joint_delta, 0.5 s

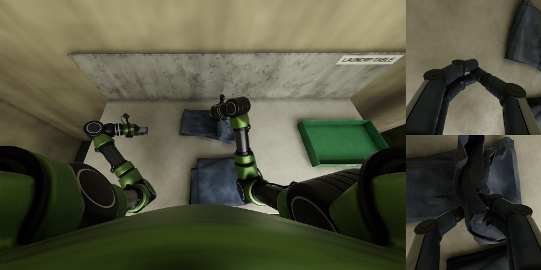R joints -14 6 124 26 -95 111, 534 -93 191, 40 -13 -91, -11 -99 9, 4, tips 0 -9 143, 12 11 145, -12 12 145. L joints 40 3 108 72 -115 81, 472 334 130, 38 -34 -86, 5 -92 38, 0, tips 0 3 143, 12 -2 145, -12 -1 145. Torso joints 658. Base. Head 0 63. Camera 96 1 824, 45 0 -89, 0 -100 0

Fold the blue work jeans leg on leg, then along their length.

R364597338345498606496t500510495i500490496m500491496 L500500500501500500501t500490494i500507496m500509495 B500500500
